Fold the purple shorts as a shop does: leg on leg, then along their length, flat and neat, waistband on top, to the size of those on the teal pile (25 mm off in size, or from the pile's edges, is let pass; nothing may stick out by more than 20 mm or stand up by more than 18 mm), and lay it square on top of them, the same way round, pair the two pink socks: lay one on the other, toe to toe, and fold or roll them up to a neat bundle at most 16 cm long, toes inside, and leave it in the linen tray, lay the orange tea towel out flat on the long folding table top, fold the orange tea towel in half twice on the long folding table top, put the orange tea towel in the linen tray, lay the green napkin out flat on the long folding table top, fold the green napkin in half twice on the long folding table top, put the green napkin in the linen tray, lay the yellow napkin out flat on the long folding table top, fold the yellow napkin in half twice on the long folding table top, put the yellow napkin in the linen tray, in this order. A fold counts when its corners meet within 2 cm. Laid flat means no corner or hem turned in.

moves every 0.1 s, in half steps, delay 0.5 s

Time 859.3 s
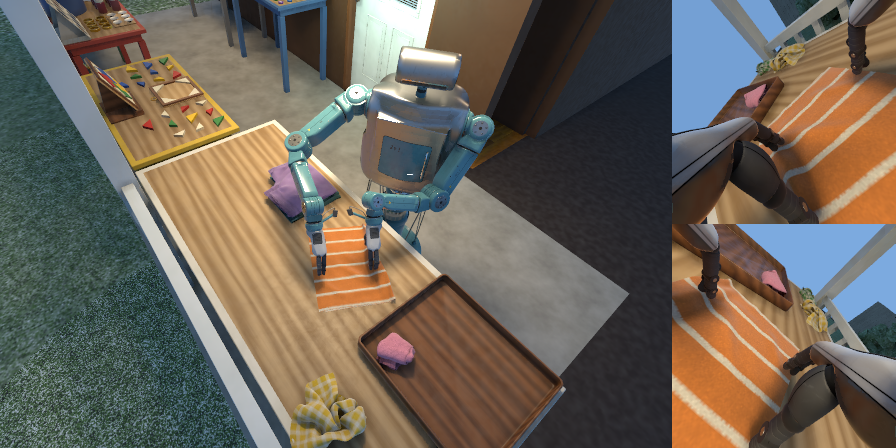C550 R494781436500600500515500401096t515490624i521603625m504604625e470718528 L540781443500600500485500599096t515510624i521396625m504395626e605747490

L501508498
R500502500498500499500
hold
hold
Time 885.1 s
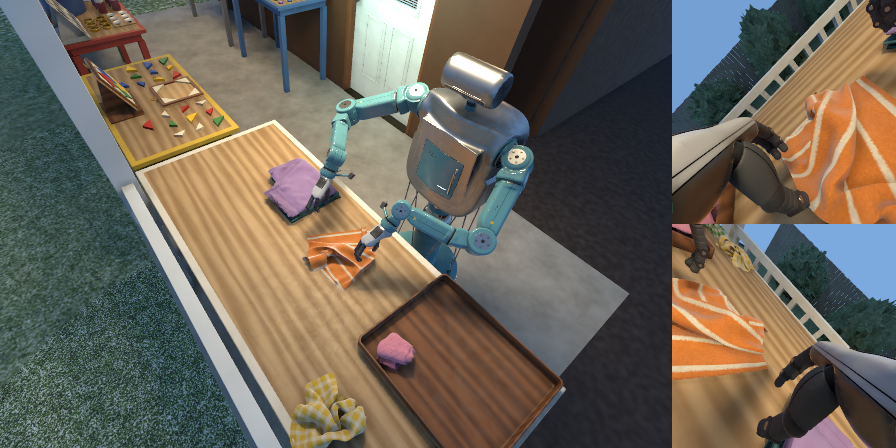C550 R491770490497600497433496425052t515510624i521563625m504589625e520718583 L534772435495600496583507555054t515487624i521416625m504419625e626730424

R501532458t500504500m500490500 L467534470t500497500i500504500m500503500
R500516480t500504500m500495500 L482518487m500501500
Rt500502499i500499500m500500499 L494506495t501494498i500507499m500503499
R500500500t501511497i499493499m500498499 Lt500498500i500501500m500501500
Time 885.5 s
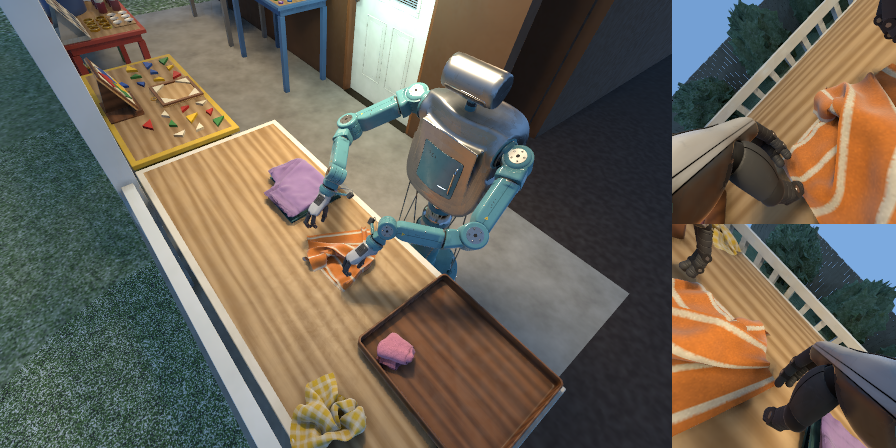C550 R490779475499600499427499432031t515523625i521563625m504574625e523723564 L522779422497600499585503552027t515475624i521432626m504433625e617727429

Rt500502499i500499500m500499500 Lt500495499i500503499m500502499
Rt501508498i500496499m500496500 Lt499502501i500498500m500500501
Rt500495502i500504501m500499501 L500504500
L503508500
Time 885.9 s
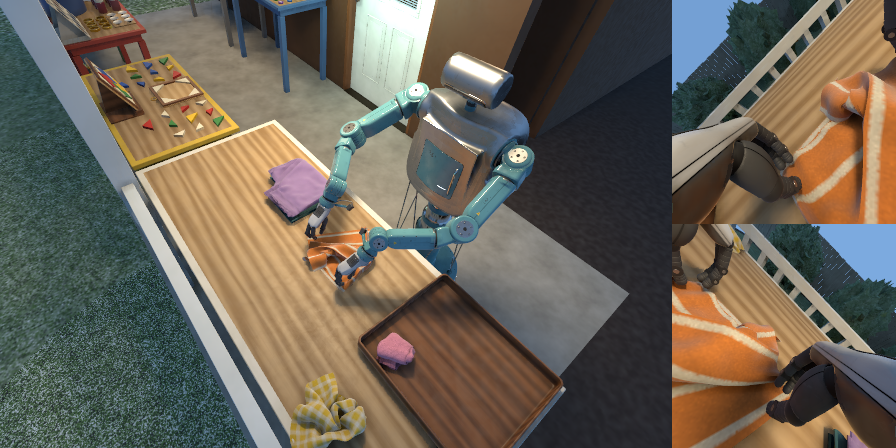C550 R490783469499600499427498432020t515529624i521563625m504565625e525724557 L517784418496600498585504552019t515470624i521437625m504436625e612726433

L505514496t500501500
L507516490m500500499
L510514487
L512510484
